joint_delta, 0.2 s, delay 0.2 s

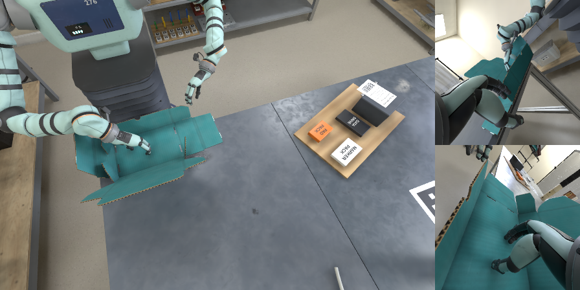R joints 44 28 -49 107 64 -79 28, 428 15 775, 1 0 -100, 47 88 0, 47, tips 13 10 104, 18 69 105, 4 70 105. L joints -32 45 6 134 99 -42 -45, 286 256 797, 30 -31 -90, -62 66 -43, 47, tips 13 -9 104, 18 -69 105, 3 -69 105. Torso joints 206. Base. Camera 867 176 1483, -46 14 -88, 31 95 -2

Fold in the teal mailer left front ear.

R493497497489492512488501t500501500i500500501m500504502 L514468446529370508581501t500499500i500499500m500500500 B500500500
